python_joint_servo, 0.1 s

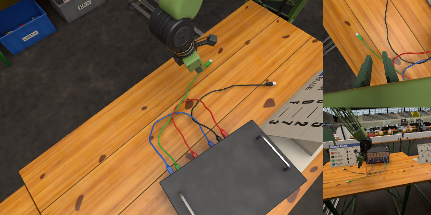R joints -1 52 100 15 51 -164, 797 65 131, -38 19 -91, 44 90 0, 27. Torso joints 830. Base. Camera 1184 283 726, -28 -32 -91, -68 73 -4
arm.servo_j([-0.023, 0.913, 1.745, 0.256, 0.893, -2.860])
arm.gripper.move(0.027)
torso.move(0.830)
base.move(0.000, 0.000, 0.000)

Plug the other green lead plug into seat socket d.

arm.servo_j([-0.023, 0.914, 1.743, 0.257, 0.895, -2.861])
base.move(-0.005, -0.053, 0.063)
